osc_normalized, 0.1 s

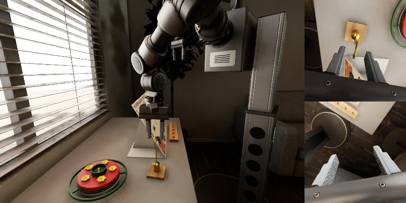R 388 27 496, 0 0 -100, 99 -15 0, 70. L 150 551 168, 0 0 -100, 87 49 0, 39. Base. Camera -202 927 410, 68 -70 -20, -72 -69 -3

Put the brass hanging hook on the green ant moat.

[0.000, 0.000, 0.000, 0.000, 0.000, 0.000, -0.27, -0.001, -0.003, -0.069, -0.002, -0.002, 0.011, 0.46, 0.000, 0.000, 0.000]
